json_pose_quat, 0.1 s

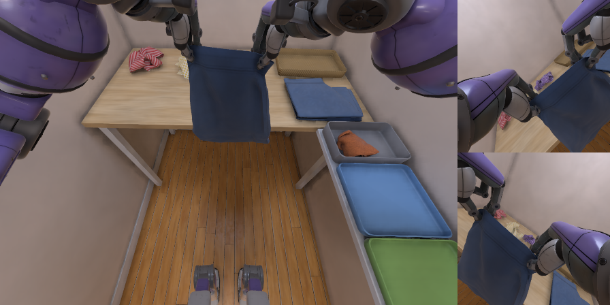R 510 -69 1126, 26 17 -95, 94 20 29, 1, tips 16 39 123, 24 55 125, 6 54 125, -10 43 56. L 509 79 1139, 25 0 -97, -93 26 -24, 0, tips 16 -41 123, 25 -54 126, 5 -52 124, -10 -43 56. Base. Head 0 57. Camera 151 0 1314, 54 0 -84, 0 -100 0
{"right": {"position": [0.510, -0.069, 1.126], "rotation": [0.048, 0.614, 0.773, 0.150], "gripper": 0.001, "thumb": [0.016, 0.039, 0.123], "index": [0.024, 0.055, 0.125], "middle": [0.006, 0.054, 0.125], "ring": [-0.010, 0.043, 0.056]}, "left": {"position": [0.509, 0.079, 1.139], "rotation": [0.103, -0.603, 0.787, -0.077], "gripper": 0.000, "thumb": [0.016, -0.041, 0.123], "index": [0.025, -0.054, 0.126], "middle": [0.005, -0.052, 0.124], "ring": [-0.010, -0.043, 0.056]}, "base": [0.000, 0.000, 0.000], "head": [-0.001, 0.999]}

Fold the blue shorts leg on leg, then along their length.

{"right": {"gripper": 0.000, "thumb": [0.018, 0.058, 0.115], "index": [0.021, 0.044, 0.121], "middle": [0.005, 0.045, 0.120], "ring": [-0.010, 0.042, 0.056]}, "left": {"position": [0.509, 0.079, 1.140], "thumb": [0.018, -0.060, 0.115], "index": [0.021, -0.042, 0.121], "middle": [0.005, -0.044, 0.120]}}
